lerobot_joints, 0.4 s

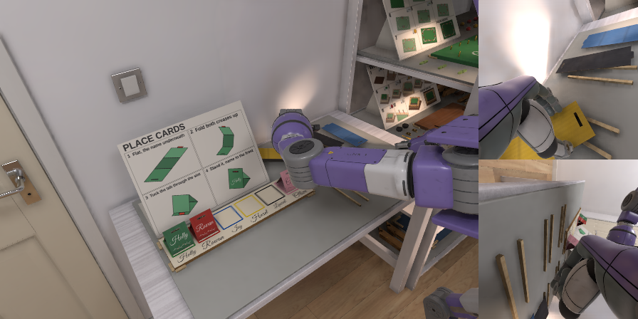R joints 23 80 -35 132 4 -7 -21, 421 -189 871, 87 7 -49, -10 99 -4, 0, tips 22 44 81, 18 47 124, 6 44 74, -10 40 66. L joints 100 23 -82 62 73 -45 3, 673 55 852, 2 -1 -100, -80 60 -2, 50, tips 15 -15 124, 21 -79 126, 4 -82 125, -12 -75 121. Torso joints 411. Base. Camera -77 703 1531, 71 -40 -58, -54 -84 -9
{"right_j1.pos": 23.2, "right_j2.pos": 80.2, "right_j3.pos": -34.9, "right_j4.pos": 132.2, "right_j5.pos": 4.2, "right_j6.pos": -6.8, "right_j7.pos": -20.8, "right_grip.pos": 0, "right_thumb_x.pos": 21.6, "right_thumb_y.pos": 44.0, "right_thumb_z.pos": 80.5, "right_index_x.pos": 17.5, "right_index_y.pos": 47.4, "right_index_z.pos": 124.4, "right_middle_x.pos": 5.9, "right_middle_y.pos": 43.8, "right_middle_z.pos": 74.4, "right_ring_x.pos": -9.7, "right_ring_y.pos": 39.8, "right_ring_z.pos": 66.4, "left_j1.pos": 99.8, "left_j2.pos": 23.0, "left_j3.pos": -81.7, "left_j4.pos": 62.2, "left_j5.pos": 72.9, "left_j6.pos": -44.9, "left_j7.pos": 2.8, "left_grip.pos": 52, "left_thumb_x.pos": 14.6, "left_thumb_y.pos": -15.0, "left_thumb_z.pos": 124.3, "left_index_x.pos": 21.3, "left_index_y.pos": -78.9, "left_index_z.pos": 125.7, "left_middle_x.pos": 4.3, "left_middle_y.pos": -81.5, "left_middle_z.pos": 125.4, "left_ring_x.pos": -12.3, "left_ring_y.pos": -74.9, "left_ring_z.pos": 121.4, "t1.pos": 411.1, "forward.pos": 0.0, "left.pos": 0.0, "turn_left.pos": 0.0}

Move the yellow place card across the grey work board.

{"right_j1.pos": 23.3, "right_j2.pos": 80.2, "right_j3.pos": -35.1, "right_j4.pos": 132.2, "right_j5.pos": 4.3, "right_j6.pos": -6.9, "right_j7.pos": -20.9, "right_grip.pos": 0, "right_thumb_x.pos": 21.5, "right_thumb_y.pos": 44.1, "right_thumb_z.pos": 80.6, "right_index_x.pos": 17.5, "right_index_y.pos": 46.5, "right_index_z.pos": 123.8, "right_middle_x.pos": 5.9, "right_middle_y.pos": 43.7, "right_middle_z.pos": 75.0, "right_ring_x.pos": -9.7, "right_ring_y.pos": 39.8, "right_ring_z.pos": 66.4, "left_j1.pos": 98.7, "left_j2.pos": 24.6, "left_j3.pos": -80.9, "left_j4.pos": 69.1, "left_j5.pos": 76.9, "left_j6.pos": -46.8, "left_j7.pos": -5.5, "left_grip.pos": 37, "left_thumb_x.pos": 15.8, "left_thumb_y.pos": -21.7, "left_thumb_z.pos": 124.3, "left_index_x.pos": 21.3, "left_index_y.pos": -75.3, "left_index_z.pos": 125.5, "left_middle_x.pos": 4.3, "left_middle_y.pos": -77.9, "left_middle_z.pos": 125.3, "left_ring_x.pos": -12.4, "left_ring_y.pos": -75.4, "left_ring_z.pos": 121.4, "t1.pos": 411.1, "forward.pos": -0.2, "left.pos": -0.1, "turn_left.pos": 0.0}
